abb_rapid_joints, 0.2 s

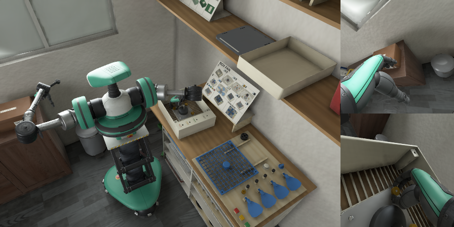R joints 81 129 -123 114 135 -34 -94, 166 -473 810, 1 0 -100, 81 59 1, 22, tips 13 29 123, 24 65 125, 5 66 125, -10 40 59, -22 40 54. L joints 65 113 -49 136 77 -69 58, 366 404 1096, 0 0 -100, -91 -42 0, 96, tips 15 12 123, 21 -106 124, 4 -106 125, -13 -107 122, -28 -104 102. Torso joints 289. Base. Camera -1059 148 2271, 60 -29 -74, -43 -90 -1
T_ROB_R: MoveAbsJ [81.0,129.4,-123.0,113.9,134.8,-33.9,-94.4], vmax, fine, tool0;
T_ROB_R: g_MoveTo 21.5;
T_ROB_R: Set_thumb [13.3,28.9,123.5];
T_ROB_R: Set_index [24.4,65.4,125.3];
T_ROB_R: Set_middle [4.8,65.5,125.2];
T_ROB_R: Set_ring [-9.7,40.0,59.5];
T_ROB_R: Set_little [-21.6,39.8,54.1];
T_ROB_L: MoveAbsJ [65.0,113.4,-48.6,136.2,77.1,-69.4,57.6], vmax, fine, tool0;
T_ROB_L: g_MoveTo 96.0;
T_ROB_L: Set_thumb [15.1,12.0,123.1];
T_ROB_L: Set_index [21.1,-105.7,124.2];
T_ROB_L: Set_middle [4.0,-106.2,125.3];
T_ROB_L: Set_ring [-12.5,-106.9,121.5];
T_ROB_L: Set_little [-28.1,-104.4,102.2];
Set_torso [289.2];
Set_base [0.0,0.0,0.0];

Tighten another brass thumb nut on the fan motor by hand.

T_ROB_R: MoveAbsJ [80.9,129.5,-122.9,114.0,134.8,-33.9,-94.4], vmax, fine, tool0;
T_ROB_R: g_MoveTo 28.1;
T_ROB_R: Set_thumb [14.3,24.9,123.5];
T_ROB_R: Set_index [24.4,69.4,125.3];
T_ROB_R: Set_middle [4.8,69.5,125.2];
T_ROB_R: Set_ring [-9.8,40.0,59.5];
T_ROB_R: Set_little [-21.3,39.8,54.2];
